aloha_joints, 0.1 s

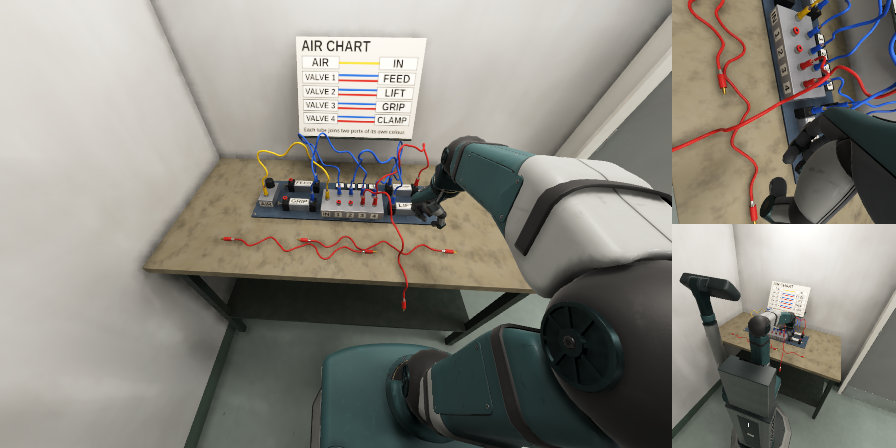R joints 12 -10 122 48 -44, 418 -86 1017, -21 -39 -90, 84 40 -37, 10, tips 17 29 107, 18 65 108, 6 44 74. Torso joints 524. Base. Head 0 49. Camera 18 172 1473, 66 0 -75, -1 -100 0
[0.202, -0.175, 2.130, 0.835, -0.774, 0.11, 0.017, 0.029, 0.107, 0.018, 0.065, 0.108, 0.006, 0.044, 0.074, 0.524, 0.000, 0.000, 0.000, -0.007, 0.849]

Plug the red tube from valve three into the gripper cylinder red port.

[0.202, -0.175, 2.130, 0.834, -0.775, 0.11, 0.017, 0.029, 0.107, 0.018, 0.065, 0.108, 0.006, 0.044, 0.074, 0.524, 0.000, 0.000, -0.002, -0.008, 0.849]
